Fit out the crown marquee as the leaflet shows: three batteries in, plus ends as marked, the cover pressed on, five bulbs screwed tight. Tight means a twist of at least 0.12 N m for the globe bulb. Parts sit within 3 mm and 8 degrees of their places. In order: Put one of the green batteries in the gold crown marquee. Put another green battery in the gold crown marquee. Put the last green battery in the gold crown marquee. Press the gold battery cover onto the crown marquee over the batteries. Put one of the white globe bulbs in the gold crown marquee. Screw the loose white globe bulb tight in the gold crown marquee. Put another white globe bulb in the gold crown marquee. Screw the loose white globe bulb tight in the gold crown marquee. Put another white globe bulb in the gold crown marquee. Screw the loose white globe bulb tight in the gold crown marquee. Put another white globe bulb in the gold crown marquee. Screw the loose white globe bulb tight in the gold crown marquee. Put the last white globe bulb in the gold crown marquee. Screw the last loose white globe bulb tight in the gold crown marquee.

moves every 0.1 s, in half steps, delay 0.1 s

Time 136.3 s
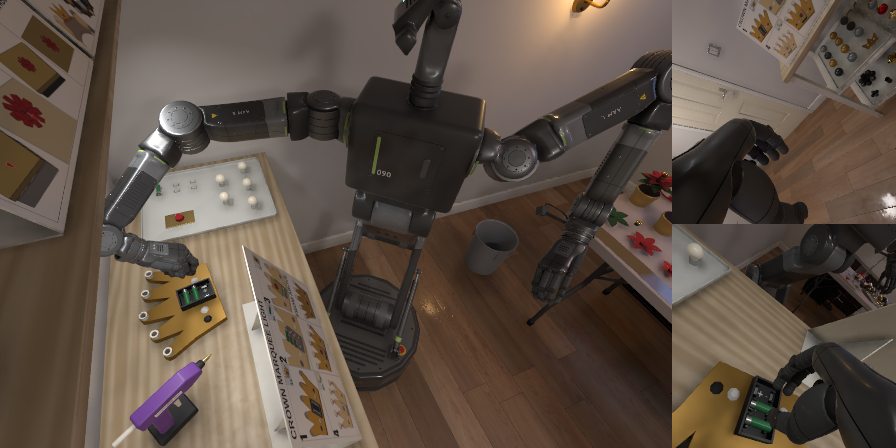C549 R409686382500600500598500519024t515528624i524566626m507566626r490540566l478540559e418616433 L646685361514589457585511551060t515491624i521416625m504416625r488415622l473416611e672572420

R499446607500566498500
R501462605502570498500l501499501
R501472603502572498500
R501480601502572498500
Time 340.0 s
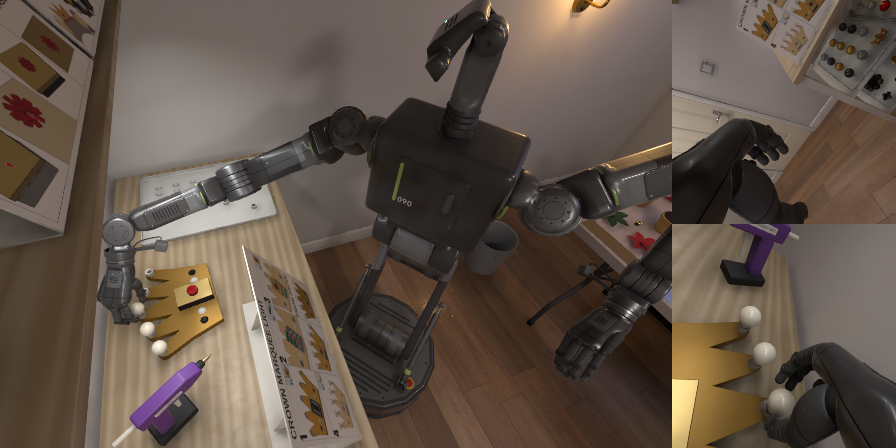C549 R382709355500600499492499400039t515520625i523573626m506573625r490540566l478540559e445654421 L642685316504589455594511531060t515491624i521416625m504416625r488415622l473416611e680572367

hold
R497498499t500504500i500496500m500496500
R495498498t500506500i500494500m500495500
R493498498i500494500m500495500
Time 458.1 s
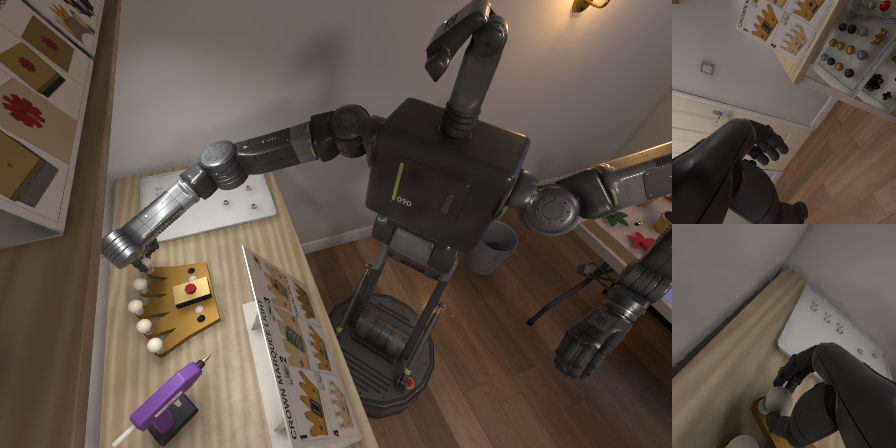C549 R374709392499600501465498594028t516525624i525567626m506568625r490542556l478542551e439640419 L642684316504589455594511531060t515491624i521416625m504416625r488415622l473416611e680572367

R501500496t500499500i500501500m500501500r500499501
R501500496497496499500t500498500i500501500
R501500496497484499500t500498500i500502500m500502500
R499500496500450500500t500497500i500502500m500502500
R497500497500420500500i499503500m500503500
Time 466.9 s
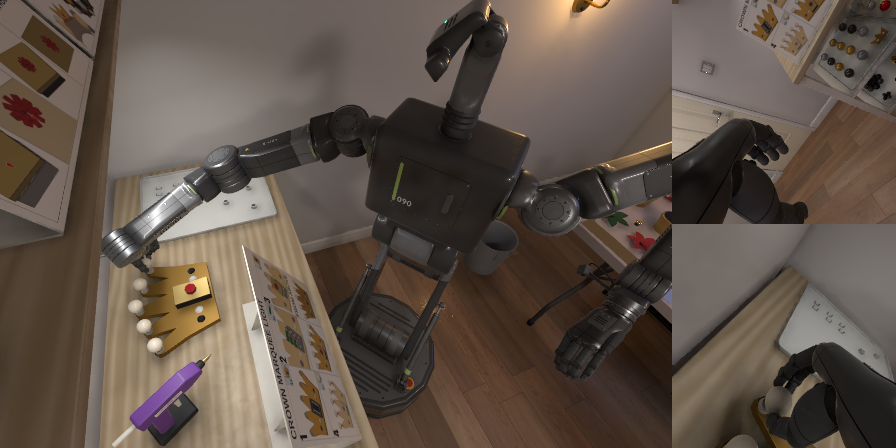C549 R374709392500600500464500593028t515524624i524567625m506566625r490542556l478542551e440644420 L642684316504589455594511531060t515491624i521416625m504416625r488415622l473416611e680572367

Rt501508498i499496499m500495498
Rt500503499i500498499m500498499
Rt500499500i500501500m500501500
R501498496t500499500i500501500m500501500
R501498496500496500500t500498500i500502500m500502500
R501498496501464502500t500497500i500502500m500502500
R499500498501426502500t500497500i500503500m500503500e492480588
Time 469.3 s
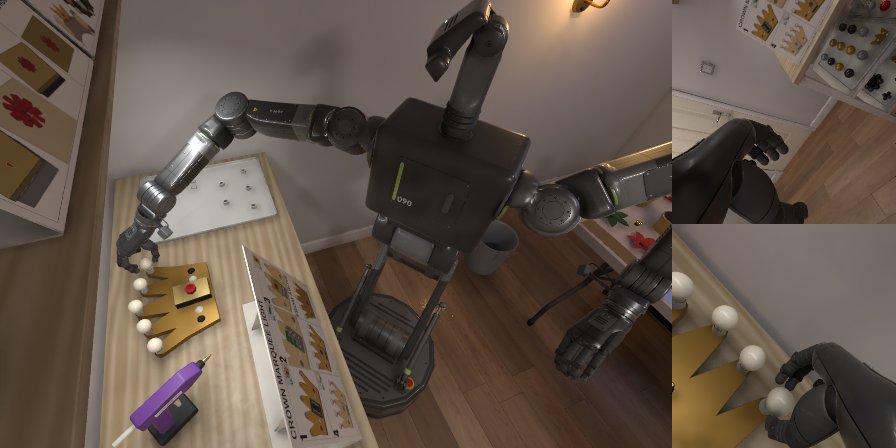C549 R374709391500600499418499443035t515521624i524571625m506571625r490541566l479539560e442628457 L642684316504589455594511531060t515491624i521416625m504416625r488415622l473416611e680572367

R500500500t500500501i500495500m500496500
R500500500500502500500t500499500i500495500m500496500
Rt500501500i500499500m501500500
R499500498502506499500t501508499i499497499m500497499r500500499l500500499
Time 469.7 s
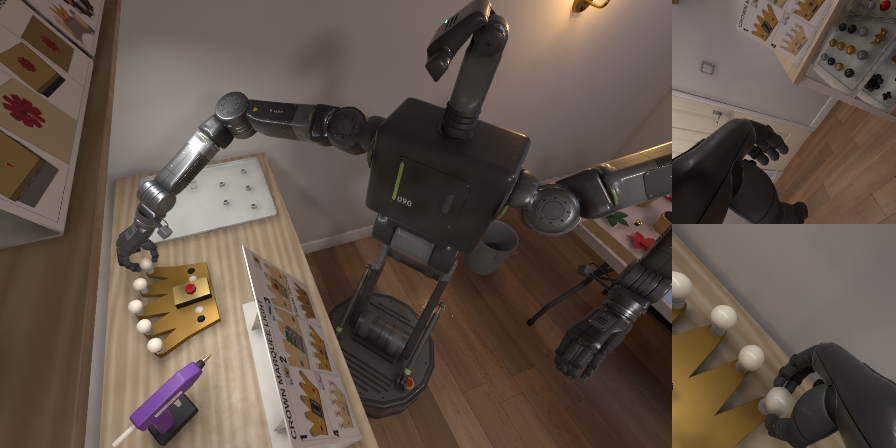C549 R374709391500600499418499443031t515522625i524567626m506567625r490541566l479539560e442628457 L642684316504589455594511531060t515491624i521416625m504416625r488415622l473416611e680572367

R501502497502526499500t501515497i499494498m500494498r500500497l500500497
R501500497500548500500t501517496i499492498m499492497l501500497
R501500497500562500500i499492498r500500497e502520493
R499500496500576500500t502517496i499490498m500490497r500500497l501501497
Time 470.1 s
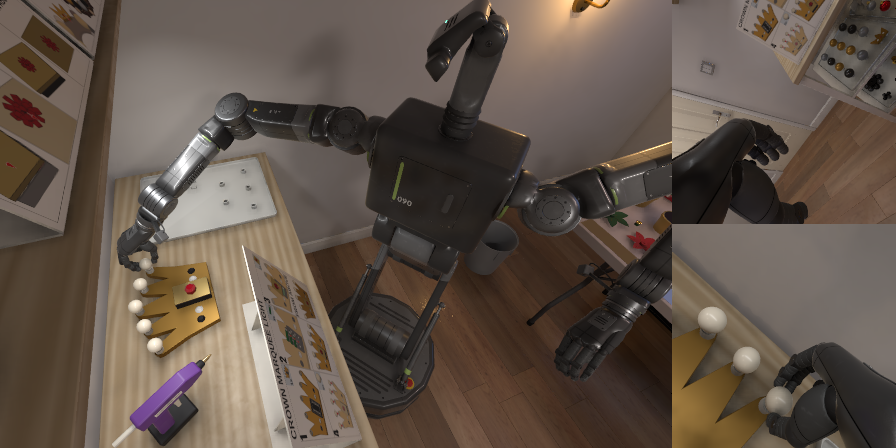C549 R374709391500600499407500464028t514525624i524567625m506567625r490541563l479539557e442630455 L642684316504589455594511531060t515491624i521416625m504416625r488415622l473416611e680572367

R499500496500590500500
R499498496501598502500m500491497r500500497l500500498
R499498496503600501500r500501497l500500498
R501500496502602499500
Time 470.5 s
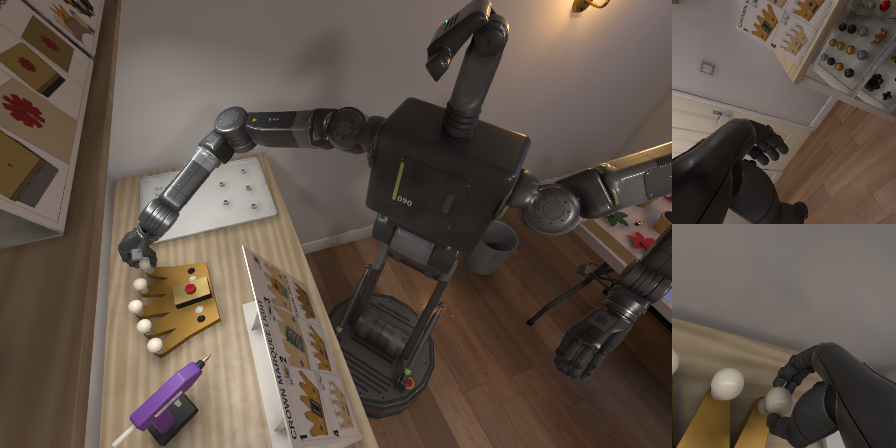C549 R373709391499600499404499527027t514524624i524566626m506566625r490541560l479539554e441639445 L642684316504589455594511531060t515491624i521416625m504416625r488415622l473416611e680572367

R501500496502602499500e499538403
R501500496500600500500t504518495r499501498l500501499
R502500495502596499500e503514384
R502500495501564497500
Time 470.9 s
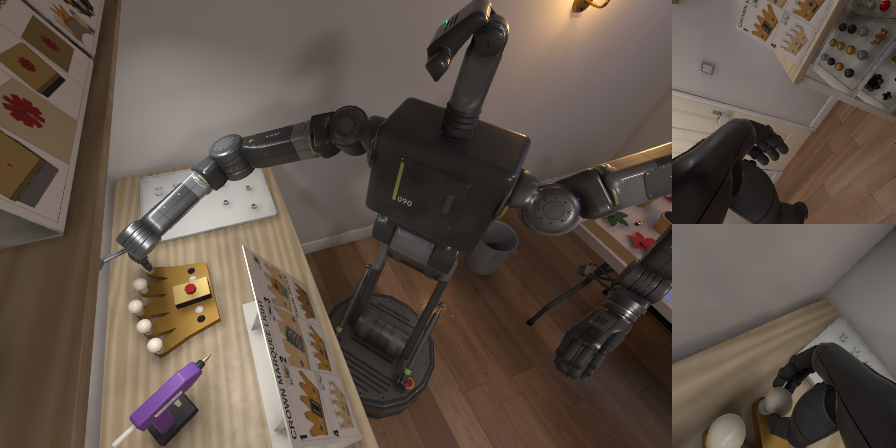C549 R374709392499600500446499584027t514524624i524565626m506566625r490542557l479540552e440646424 L642684316504589455594511531060t515491624i521416625m504416625r488415622l473416611e680572367

Rr500501499l500501499
R500498494500506500500
hold
hold
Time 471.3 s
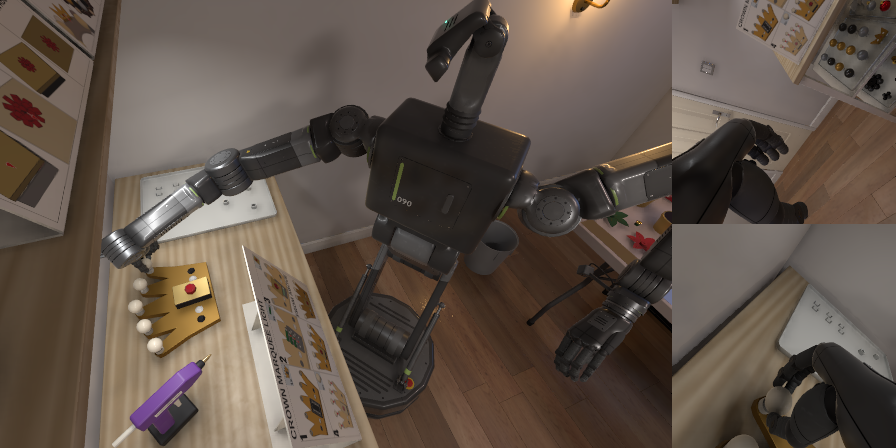C549 R374709392499600501465499593027t515524624i524566626m506566625r490543556l478541551e441646419 L642684316504589455594511531060t515491624i521416625m504416625r488415622l473416611e680572367

hold
Rt502509498i499495498m500495498
Rt500501500i500499500m500499500
R501498497500498500500t500499500i500501500m500501500
R501498497500492500500t500498500i500501500m500501500
R499500498499460498500t500498500i500501500m500501500
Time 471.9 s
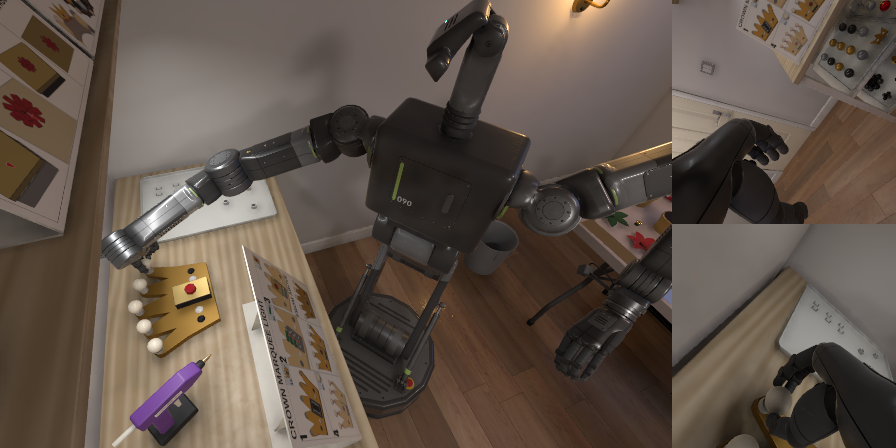C549 R374709391499600501462499593031t515523624i525569626m506569626r490543556l478541551e441646420 L642684316504589455594511531060t515491624i521416625m504416625r488415622l473416611e680572367

R499498498499424498500t500497500i500502500m500502500
R499498498498404501500t500497500i499506499m500505499r500498502l500499502e496472612
R502498499498400501500t500499500i499505499m500505499r500499504l500499503
R502500499500400500500i499503500m500503500l501497504
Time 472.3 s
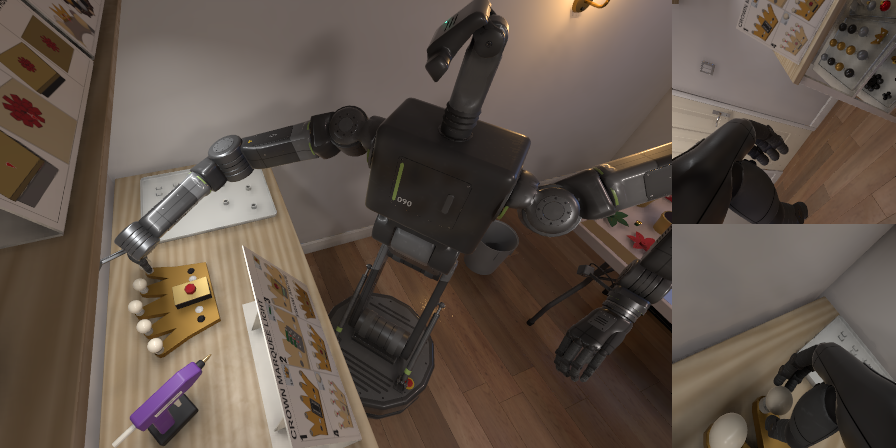C549 R374709391499600500421499561038t515520624i524573625m506572625r490541557l478541552e440641440 L642684316504589455594511531060t515491624i521416625m504416625r488415622l473416611e680572367

R499500498500400500500r500499506l501499505
R499500496499400498500i500499500m500499500r500499505
R499498498499402498500m500499500r500499505l500501503
R499496498498416501500r500500502l500500502
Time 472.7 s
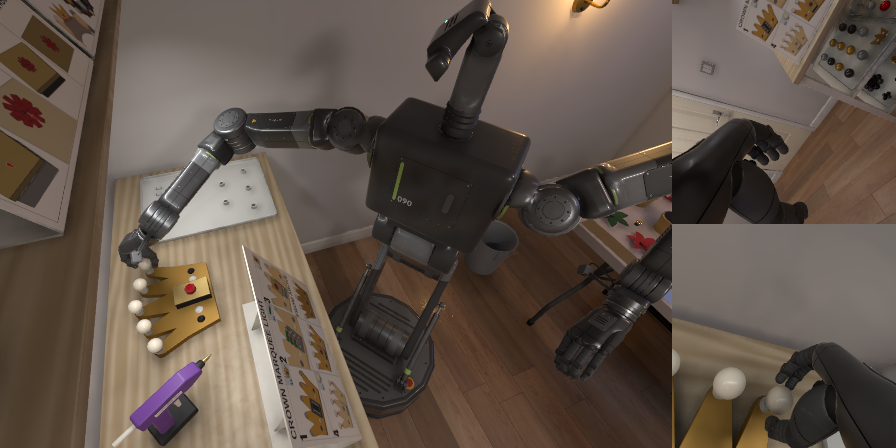C549 R374709390500600501400500493039t515520624i524574625m506574625r490540564l479539558e442633454 L642684316504589455594511531060t515491624i521416625m504416625r488415622l473416611e680572367

R497496499498430501500r500500501e501468521
R497498499497438499500
R495496498498458501500
hold
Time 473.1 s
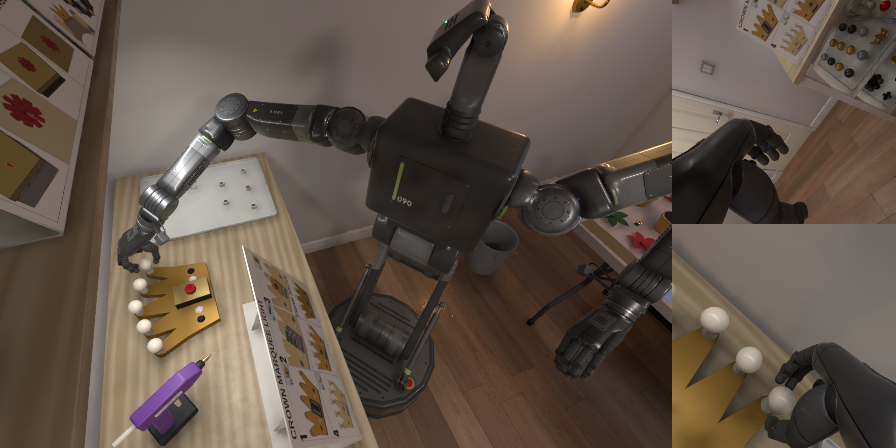C549 R374709390500600500417500444038t515520624i524573625m506573625r490540566l478539559e442628456 L642684316504589455594511531060t515491624i521416625m504416625r488415622l473416611e680572367

hold
R499498498500500500500
hold
hold
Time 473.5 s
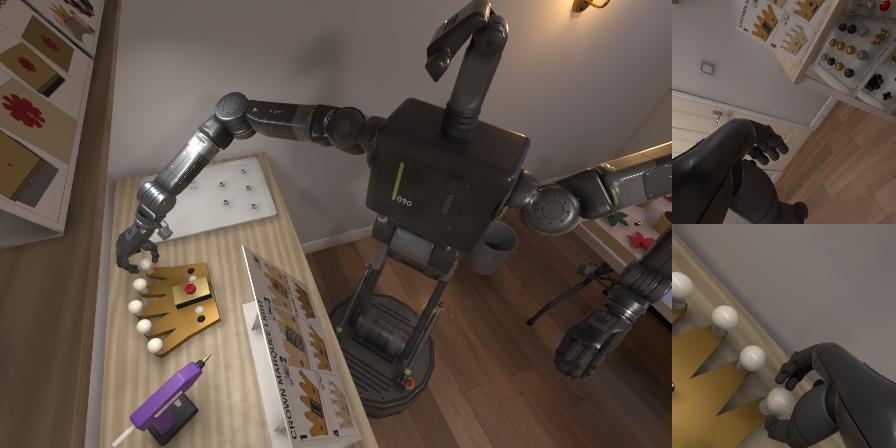C549 R374709390500600499418499443038t515520624i524573625m506573625r490540566l478539559e442628457 L642684316504589455594511531060t515491624i521416625m504416625r488415622l473416611e680572367

R500500500t500504500i500496500m500496500
Rt500505500i500495500m500495500
R498500501i500495500m500495500
R498500501500502500500t500499500i500495500m500495500
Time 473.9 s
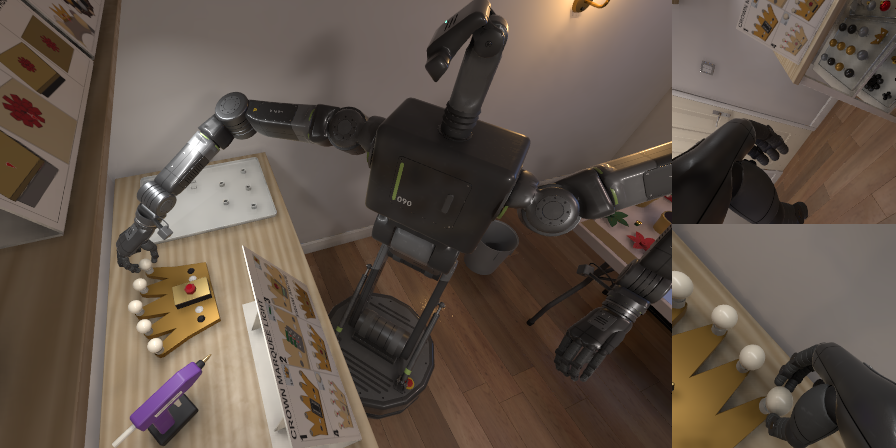C549 R374709391500600499418499443031t515524624i524569625m506569625r490540566l478539559e442628457 L642684316504589455594511531060t515491624i521416625m504416625r488415622l473416611e680572367

Rt501500500i500499500m500499500
R500502500502506499500t500507499i499498500m500498499
R500502500502526499500t501515497i499495499m500495498r500500497l501500497
R502500499500548500500t501518495i499492498m500493497e501516497
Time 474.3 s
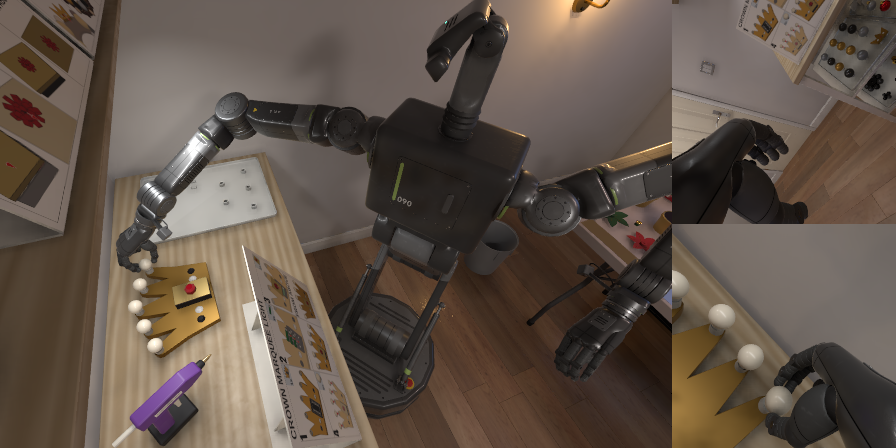C549 R374709391500600500411500454028t515525624i524568626m506568625r490540564l479539558e442629456 L642684316504589455594511531060t515491624i521416625m504416625r488415622l473416611e680572367

R499498498500562500500m500492497r500500497
R499500498500576500500t501517496i499490497m499491497r500500497l501500498
R499498496500590500500t501516496l501501498
R499498496501600502500r500500497l500500498
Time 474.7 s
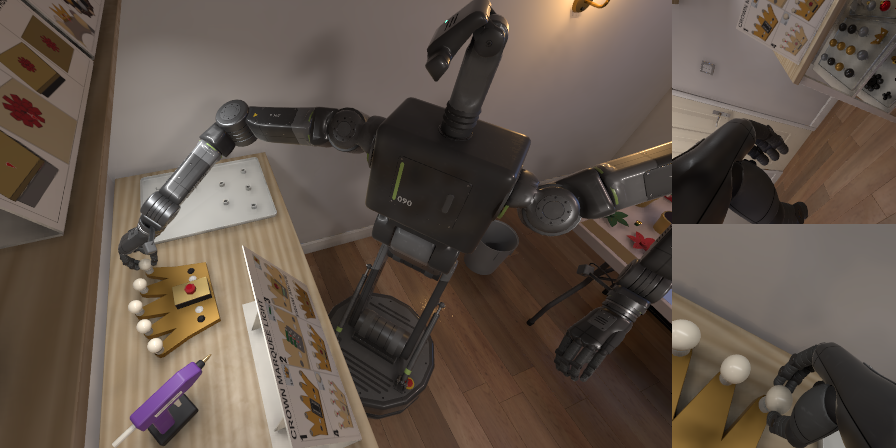C549 R374709391500600499400500509027t515525624i524567625m506567625r490540561l479540555e442635452 L642684316504589455594511531060t515491624i521416625m504416625r488415622l473416611e680572367

R499498498503602501500r500500497l500500498
R499498498502602499500
R499498498502600499500t502518496r500501498l500501498
R499498498502600499500
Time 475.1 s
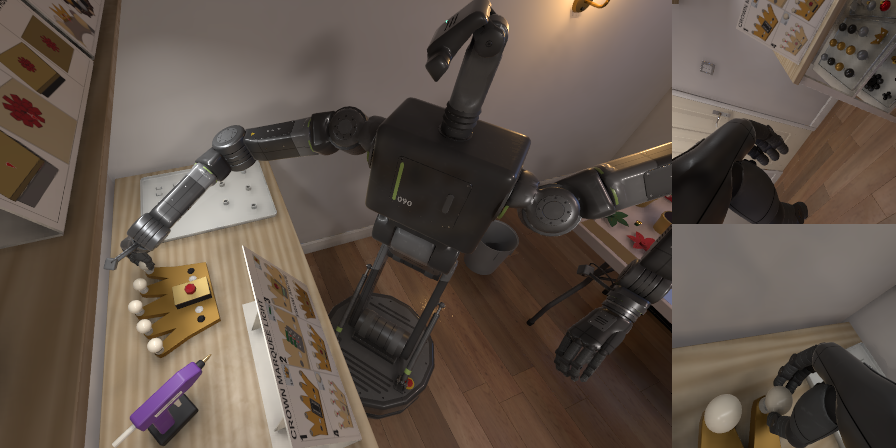C549 R374709391500600500432500573027t514525624i524567625m506567625r490540558l479540552e441645435 L642684316504589455594511531060t515491624i521416625m504416625r488415622l473416611e680572367

R502498499500596500500e501512391
R504498499502564499500t503518495r499501499l500501499
R501498497502526499500
R501498497
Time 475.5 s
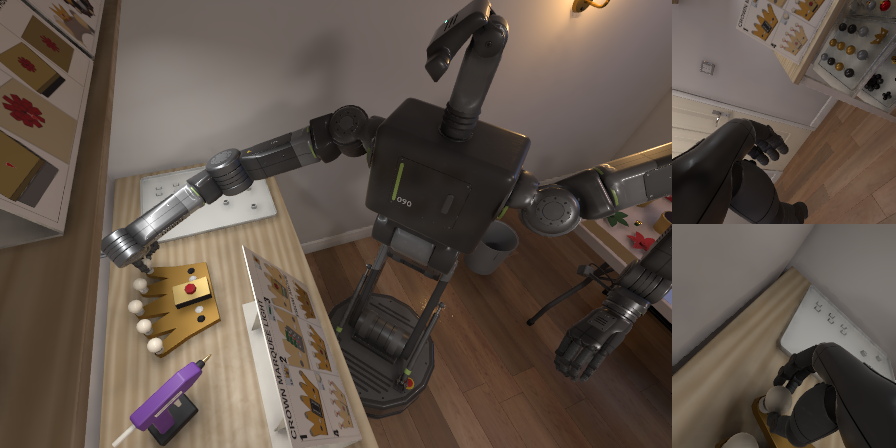C549 R374709391500600501464500593027t515526624i524567625m505567625r490541557l478541551e441646419 L642684316505589455594511531060t515491624i521416625m504416625r488415622l473416611e680572367

Rr500501499
hold
Rt501510498i499495499m500496499
Rt500501500i500499500m500499500r500499500
Rt500499500i500501500m500501500
Rt500499500i500501500m500501500
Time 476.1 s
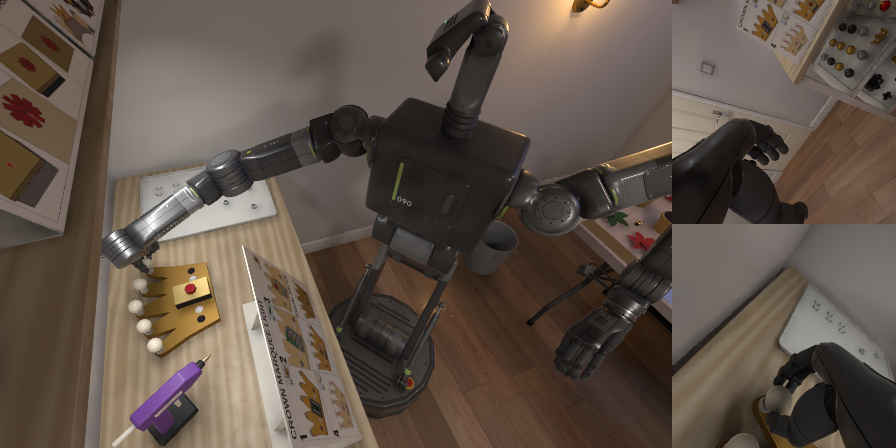C549 R374709391500600501464499593030t515524625i525569626m505569625r490541556l478541551e441647419 L642684316504589455594511531060t515491624i521416625m504416625r488415622l473416611e680572367

R499498496500480500500t500498500i500502500m500502500
R499498496500444500500t500498500i500502500m500502500
R499500498500414500500t500496500i500504500m500504500
R500500500500402500500i500502500m500503499
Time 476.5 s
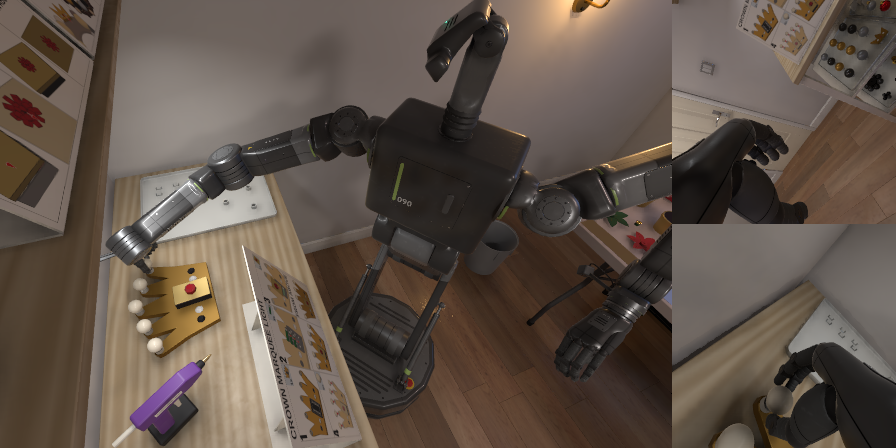C549 R374709391500600501428499569037t515521625i525573626m505572626r490541556l478541551e441646431 L642685316504589455594511531060t515491624i521416625m504416625r488415622l473416611e680572367

R501500497500400500500r500500502l500499501
R501498496498400501500i499500500r500499506l500499503
R501498496497400499500
R499498496499400498500m501500501r500500503l501499506
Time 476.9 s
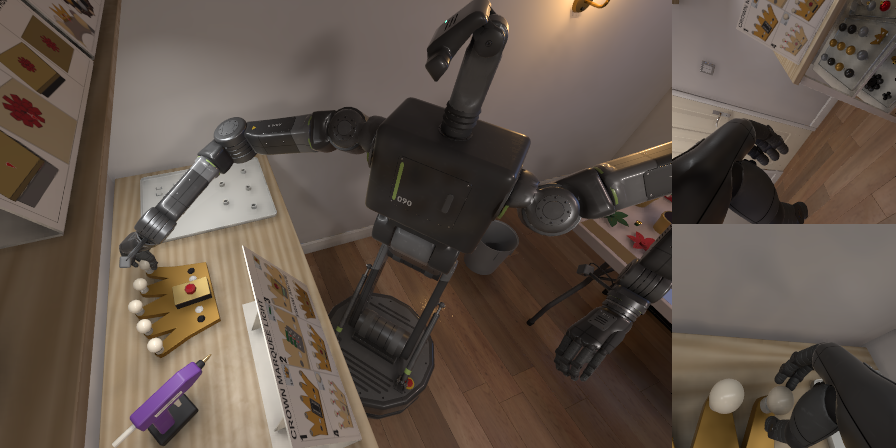C549 R374709391499600500401499513039t515520625i524573626m505574625r490540561l478540554e442638449 L642684316504589455594511531060t515491624i521416625m504416625r488415622l473416611e680572367

R499498496498406501500r500500502l501499504
R499496496498420501500r500500502l500500503e503460531
R499498498497432499500t500501500r500500502l500500502
R497496497497446499500r500500502
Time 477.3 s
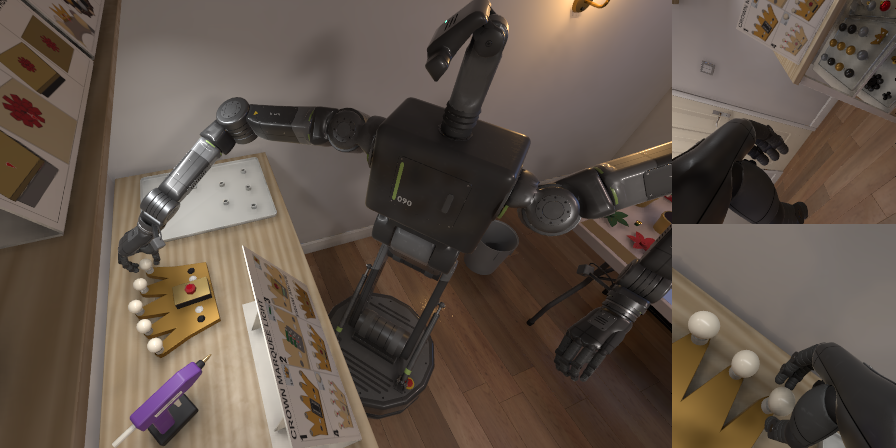C549 R374710390500600500411500455039t515520625i524573626m506574626r490540564l478540558e442630456 L642684316504589455594511531060t515491624i521416625m504416625r488415622l473416611e680572367

R497498499498468501500r500500502
R497498499
hold
hold
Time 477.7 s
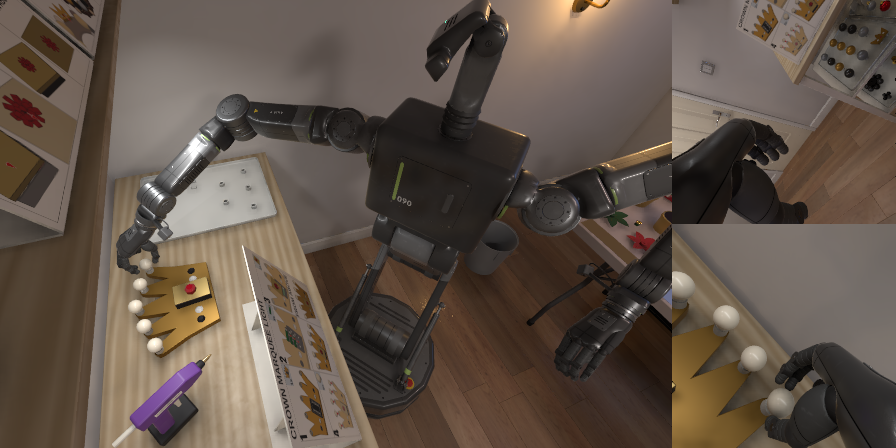C549 R374709390500600499418499443038t515521625i524573626m506574626r490540566l478539559e442630457 L642684316504589455594511531060t515491624i521416625m504416625r488415622l473416611e680572367

Rt500502500i500498500m500498500
R498500501t500505500i500494500m500494500
R498500501500502500500t500505500
R498498501t500500499i500494500m500494500
R498498501t500499500i500494500m500494500
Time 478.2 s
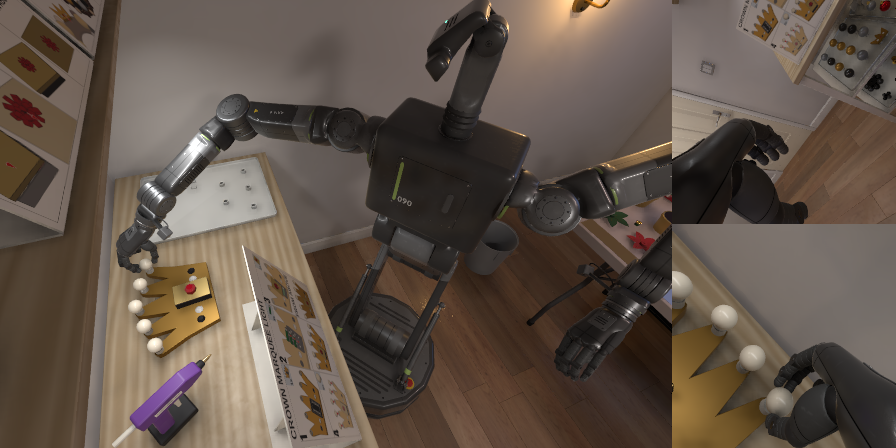C549 R374709390500600499418499443031t515523625i524567626m506568626r490540566l478539559e442630457 L642684316504589455594511531060t515491624i521416625m504416625r488415622l473416611e680572367

R498498501500504500500t500502499i500499499m500498499
R500500500502526499500t500510499i499497499m500497498r500500499
R500500500502550499500t501517496i499495498m500495497r500500497l501500497e504516499
R499498498501564502500t501519496i499491498m499492497
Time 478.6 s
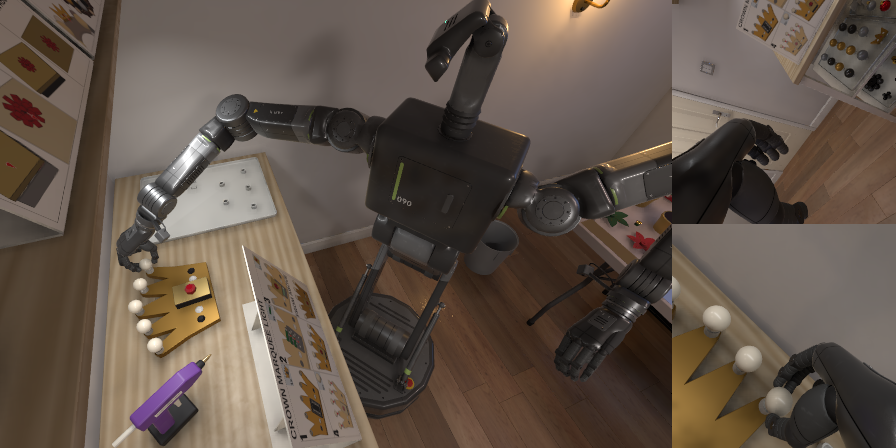C549 R374709391500600500409500459028t515524624i524566625m507567625r490540564l479539558e443631456 L642684316504589455594511531060t515491624i521416625m504416625r488415622l473416611e680572367

R499498498501580502500r500500497
R497498499500594500500m499491497r500500497l500500498
R497500499500600500500m500491497l500500498
R499500498502600499500i498491497r500500497l500501498
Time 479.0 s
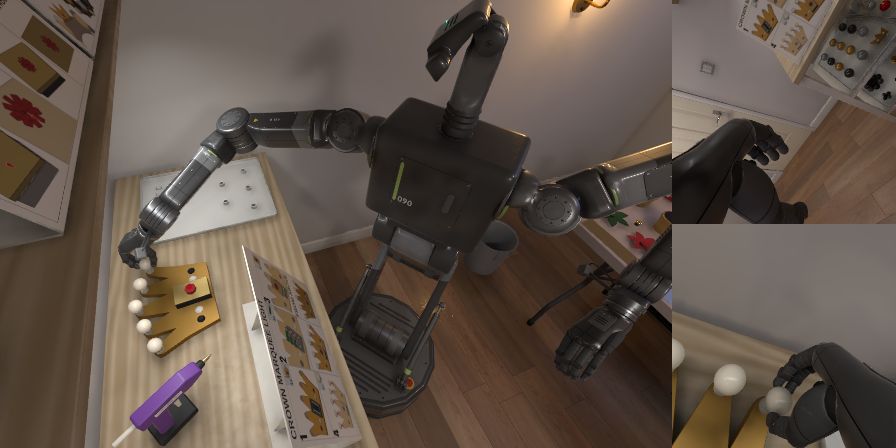C549 R373709391500600499402500520027t515524624i525566626m506566625r490540561l479540555e442640449 L642684316504589455594511531060t515491624i521416625m504416625r488415622l473416611e680572367

R499498498502602499500
R501498497502602499500t502518495m500492497r500501497l500501498
R501498497502600499500e497522386
R502498495502594499500
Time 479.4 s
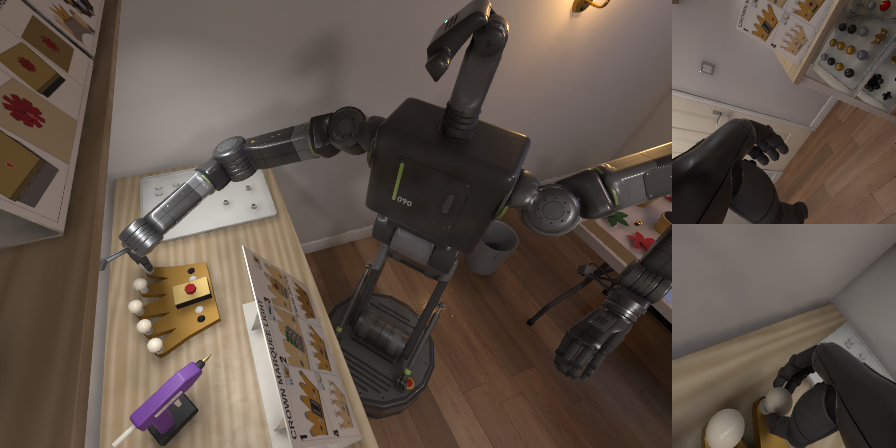C549 R374710392500600500440500580027t514524624i524566625m506566625r490541558l478541553e441648429 L642684316504589455594511531060t515491624i521416625m504416625r488415622l473416611e680572367

R502498495503560501500r500501499l500501498
hold
R501498497500502500500
Rr499501499
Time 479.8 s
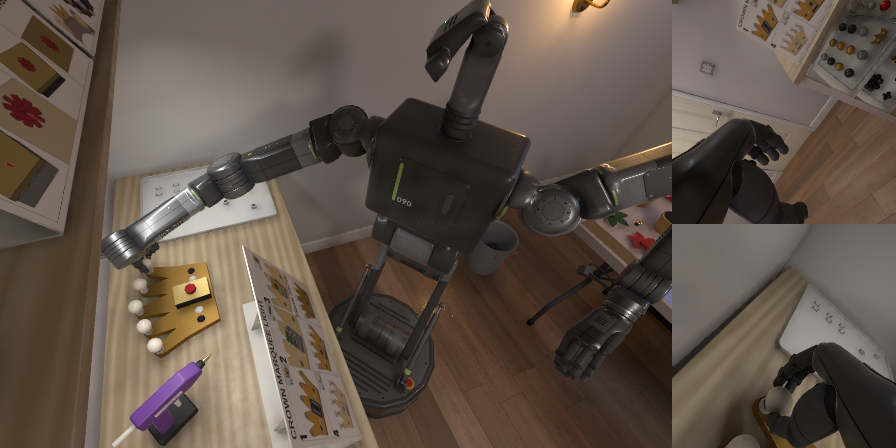C549 R374710392499600501464499593027t515525624i524566625m506567625r490541557l478542551e442648419 L642684316505589455594511531060t515491624i521416625m504416625r488415622l473416611e680572367

hold
Rt501509498i499495499m500496499
Rt499500500i500499500m500499500r501499501
Rt500499500i500501500m500501500
R499500498t500498500i500501500m500501500
R499500496500478500500t500498500i500502500m500502500
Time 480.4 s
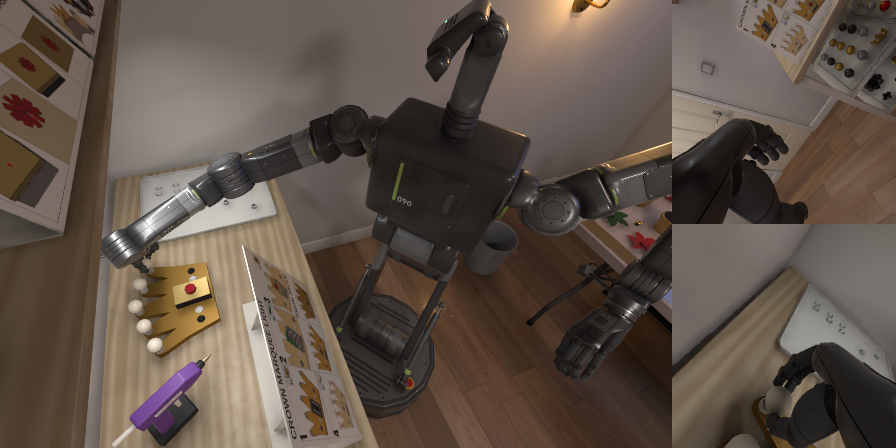C549 R374709391500600501463499593031t515523624i525568626m506569626r491541557l478542551e442648419 L642684316504589455594511531060t515491624i521416625m504416625r488415622l473416611e680572367

R499500496500440500500t500497500i500503500m500503500
R499500498500412500500i500504500m500504500
R498500501500402500500i500502500m500503499e495468610
R500500500499400498500i499502500r500499502l500499503
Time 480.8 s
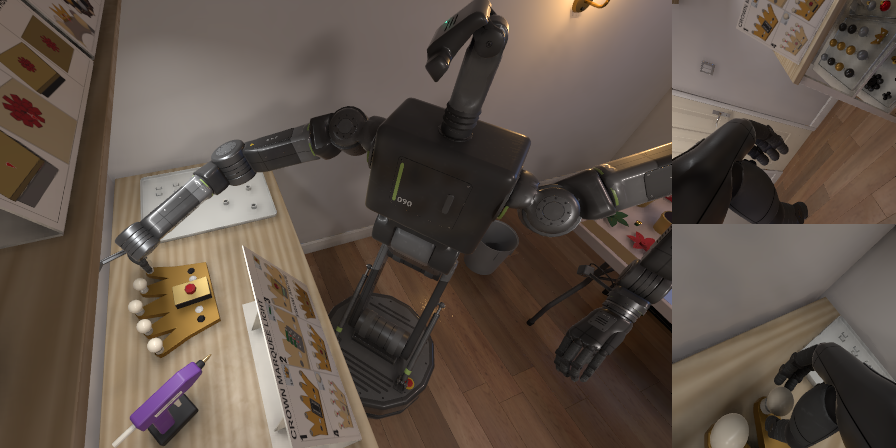C549 R373710391499600501416499554038t515520624i525572626m506573625r491541557l478542551e441646437 L642685316504589455594511531060t515491624i521416625m504416625r488415622l473416611e680572367

R501500497499400498500r499501504
R501498496497398499500r499499505l501498506
R499498496498398501500l500499503
R499498498498406501500r500500502l500500503
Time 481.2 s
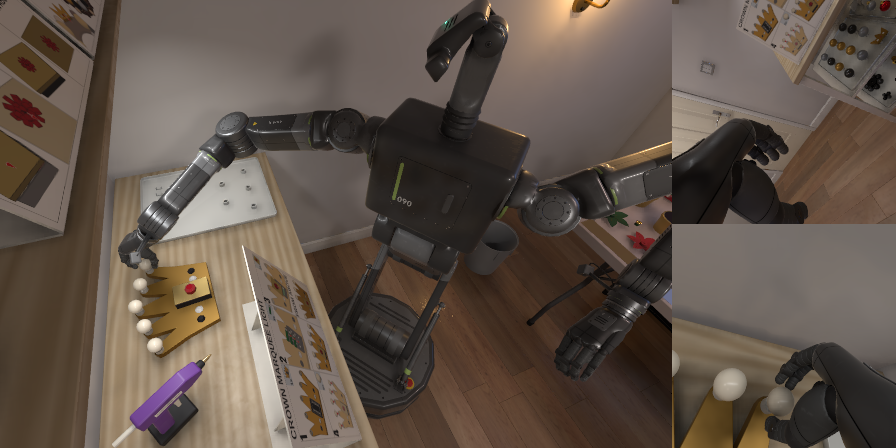C549 R374710391500600500400500493039t515520624i524573626m506574625r490540562l478540556e442636453 L642684316504589455594511531060t515491624i521416625m504416625r488415622l473416611e680572367

R499498498498424501500r500500502l500500502
R497498499497434499500r500500502e502472516
R497498499500446500500r500500502
R496494499498470501500r500500502l501500501
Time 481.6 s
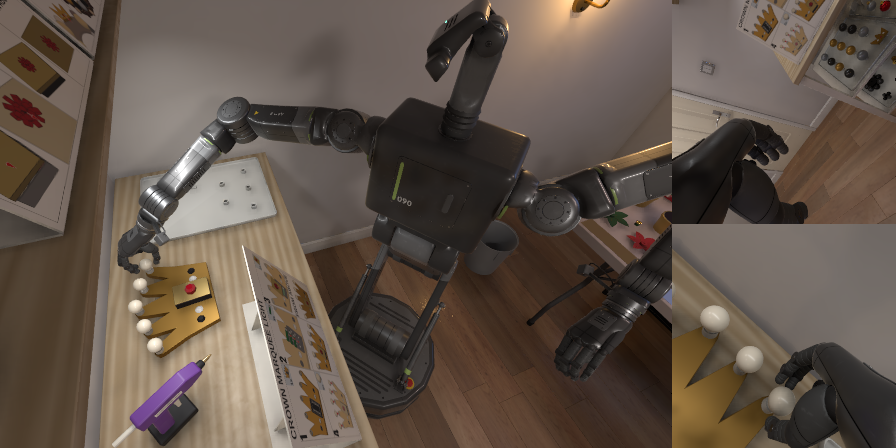C549 R374710390500600500417500444039t515520624i524573626m506574625r490540565l478540558e443631457 L642684316504589455594511531060t515491624i521416625m504416625r488415622l473416611e680572367

R499498498
hold
Rl500499501
Rt500502500i500497500m500499500
Rt500505500i500494500m500495500
Ri500494500
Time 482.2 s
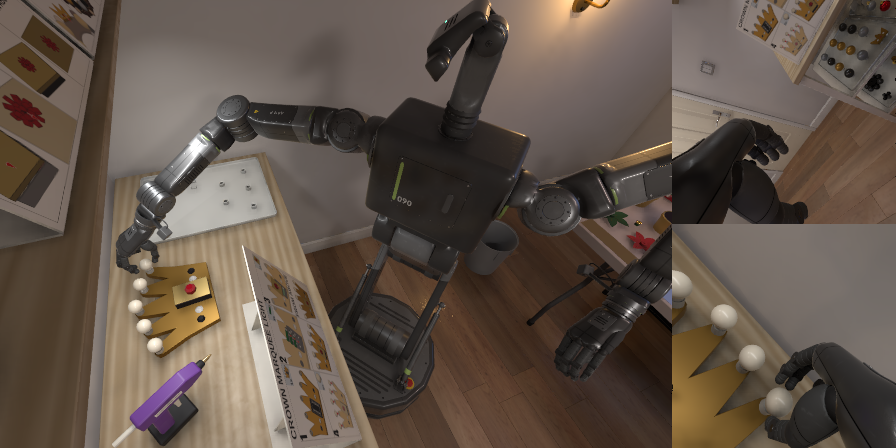C549 R374710390500600499418499443037t515521624i524571626m506573625r490540566l479539560e443631457 L642684316504589455594511531060t515491624i521416625m504416625r488415622l473416611e680572367

R499498498t501500500i500494500m500495500
Rt500499500i500494500m500495500
R499498498501502502500i500499500m500495500
R500498500501504502500m500495500
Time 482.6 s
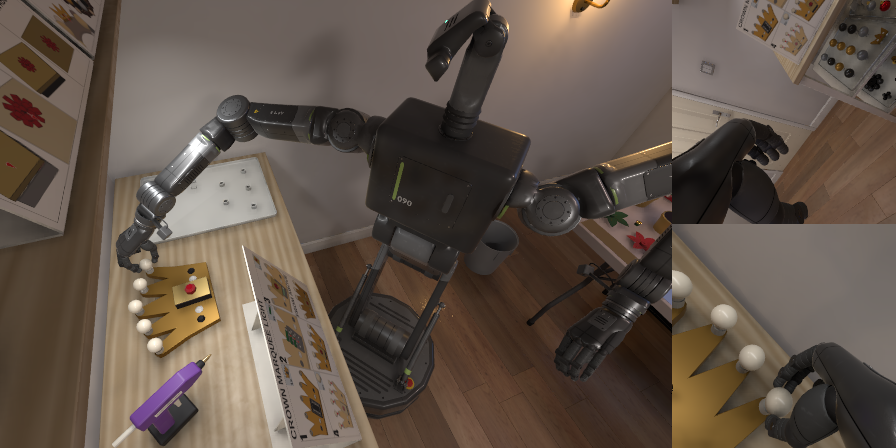C549 R373709390500600499418499443031t515521625i524566626m506567625r490540566l479539560e443631457 L642684316504589455594511531060t515491624i521416625m504416625r488415622l473416611e680572367

R502500499502522499500t500505500i500496499m500499500
R504500499501546497500t501511498i499492498m500497498r500500498l500501498e504520499
R501500497500562500500t501515497i499490498m499494497r500500497l501500497
R500500500500576500500t503515496i498490497m499492496r500500497l501501497
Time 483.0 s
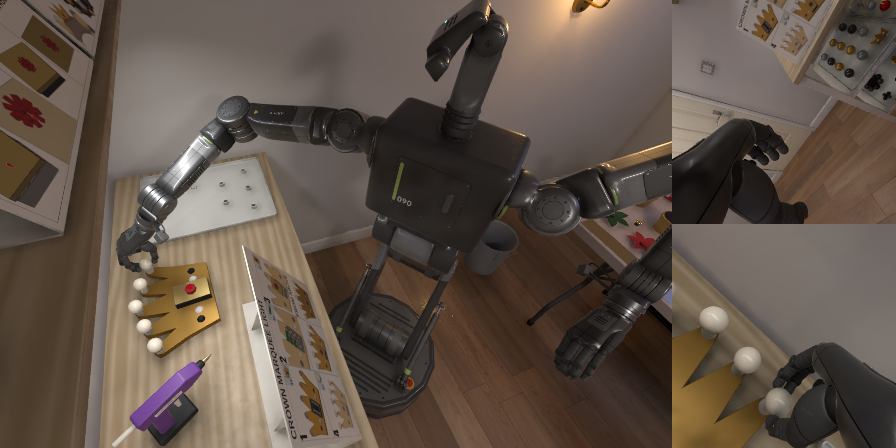C549 R374710391500600499407500462028t514523624i524565626m507567625r490540565l478539559e443634456 L642684316505589455594511531060t515491624i521416625m504416625r488415622l473416611e680572367

R499500498502590499500t503516496i498489497m500491497r500500497l501501497
R499500498503600501500t503516496r500500497
R501498497501602502500r500500497l500500498
R501500496500600500500t503517496r500500497l500500498
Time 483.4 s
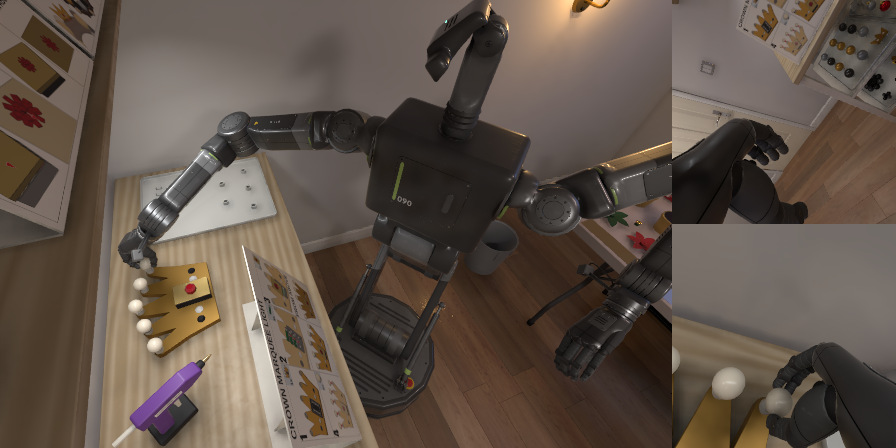C549 R373710391499600500403499526027t514523624i524564626m507566625r490540561l479540555e442644446 L642684316504589455594511531060t515491624i521416625m504416625r488415622l473416611e680572367

R501500496502600499500
R502500495502600499500m499493497r500501497l500501498e499524386
R502502495502598499500
R504500492502568499500
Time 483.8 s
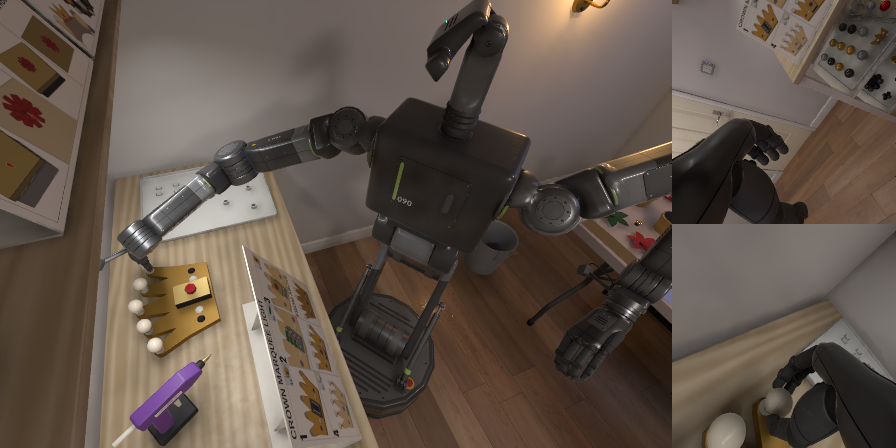C549 R374710392499600500445499583027t514523624i524564626m506566625r490541558l479541553e442649424 L642684316504589455594511531060t515491624i521416625m504416625r488415622l473416611e680572367

R504500492500530500500t504517496r500501499l500501499
hold
R502500495499500498500
Ri498488496r499501499l500500499
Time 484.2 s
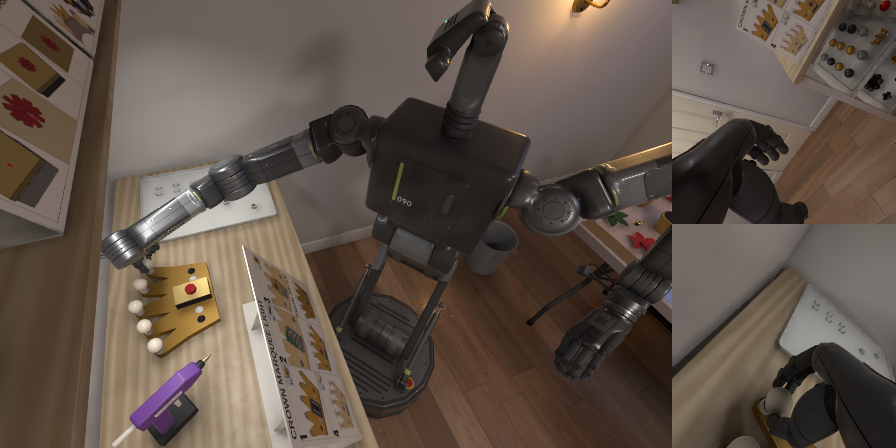C549 R374710392499600501464499593027t515524624i524565626m506566625r490542557l478542551e442649418 L642684316504589455594511531060t515491624i521416625m504416625r488415622l473416611e680572367

hold
Rt501510498i499493498m500495499r500501500
Rt500502500i500499500m500499500r501500501l500500501
R501500496t500499500i500501500m500501500r501499501
Rt500498500i500501500m500501500r500499500
R499502496500482500500t500498500i499501500m500502500
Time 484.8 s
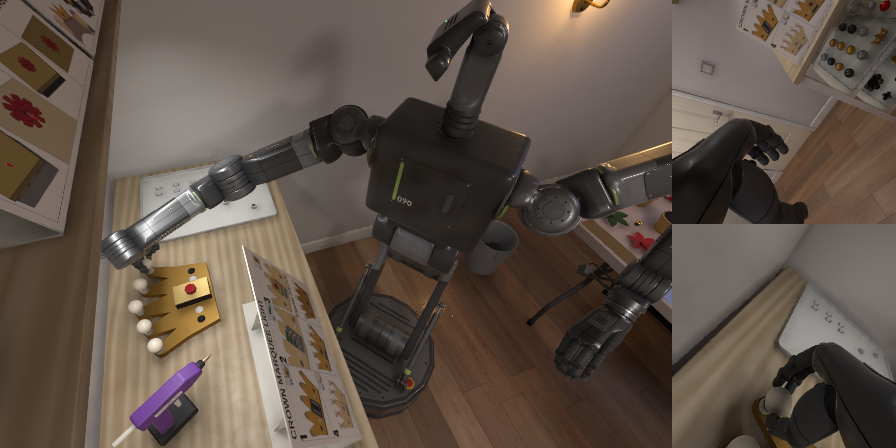C549 R374710392500600501464499593030t515522624i525567626m506568625r491542557l478542552e442649418 L642684316504589455594511531060t515491624i521416625m504416625r488415622l473416611e680572367

R499502496500446500500t500497500i499502500m500502500
R499500496499416498500t500497500i499507499m500505499r500499502l501499502e496488606
R499498498499402498500t500499500m500505499r500499504l500499503
R500498500497400499500i500504499m500503500l501498505
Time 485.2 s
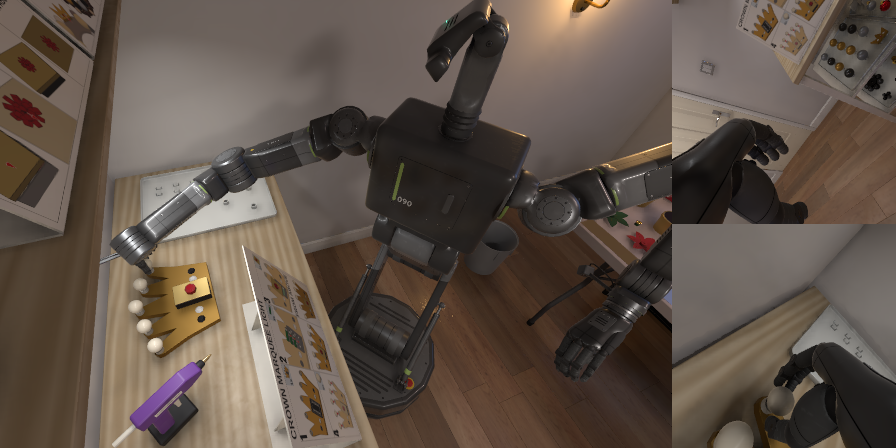C549 R374710391499600501429499571038t515519624i524572626m506572625r490541558l478541553e442647435 L642685316504589455594511531060t515491624i521416625m504416625r488415622l473416611e680572367

R502498499497400499500r500500506l500499503
R501498497500398500500t500501500i500499500l500500503
R499498496500398500500r500500504l500500502
R499498496497404499500
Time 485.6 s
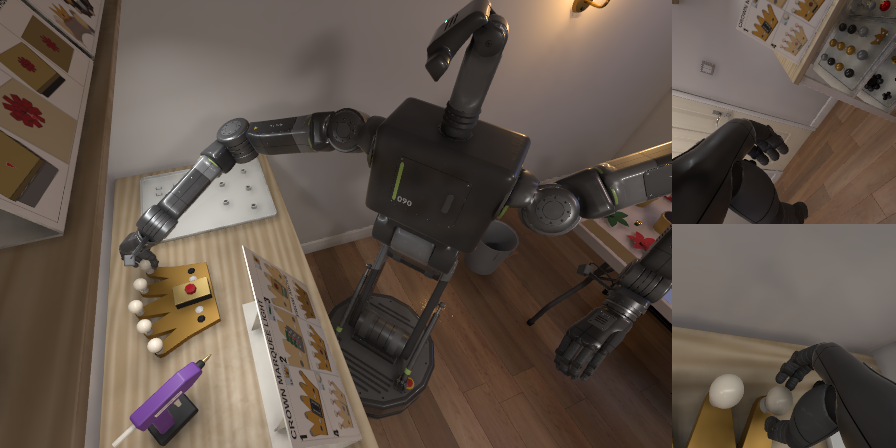C549 R374710391500600501400500496039t515520624i524573625m506574625r490540565l478540558e443638452 L642684316504589455594511531060t515491624i521416625m504416625r488415622l473416611e680572367

R499496496497418499500l501499502e501456532
R497496499498430501500r500500501
R496496499498442501500
R497498499498466501500
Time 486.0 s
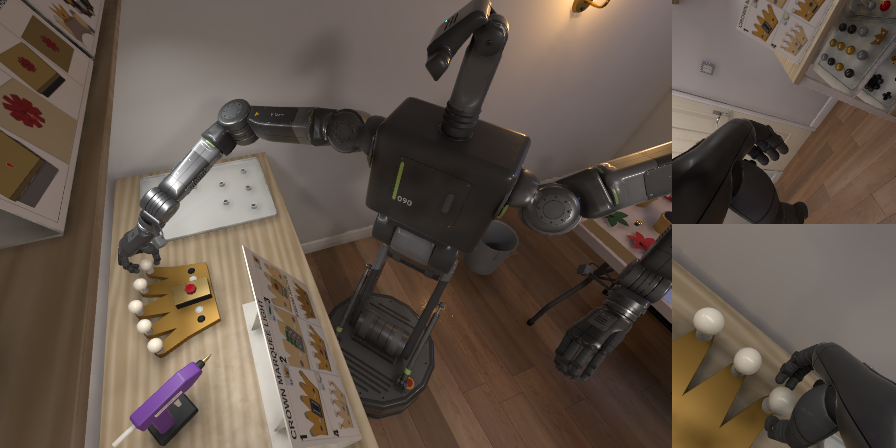C549 R374710390500600500416500446038t515520624i524573625m506574625r490540566l479539559e443632457 L642684316504589455594511531060t515491624i521416625m504416625r488415622l473416611e680572367

hold
hold
R497498499t500501500m500499500
Rt500505500i500496500m500495500
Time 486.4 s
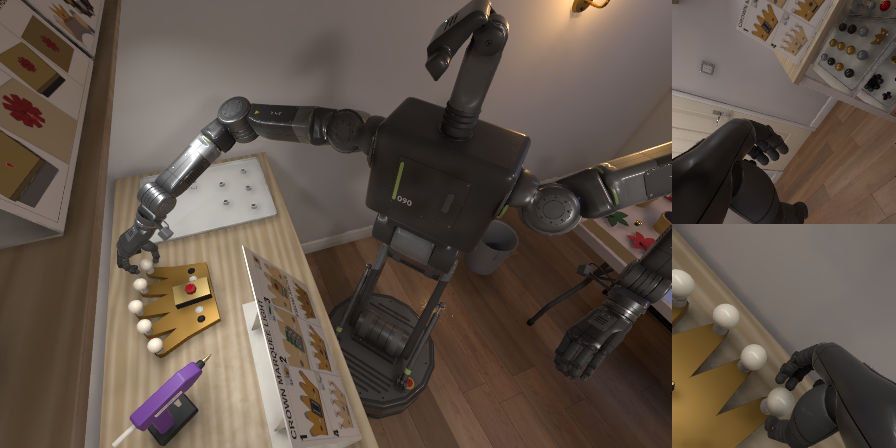C549 R374710390500600499418499442038t515520624i524573625m506574625r490540566l479539560e443632457 L642684316504589455594511531060t515491624i521416625m504416625r488415622l473416611e680572367

R499498498
R500498500500502500500t500499500i500496500m500495500
Rt500499500i500496500m500495500
R497498499500504500500i500496500m500495500
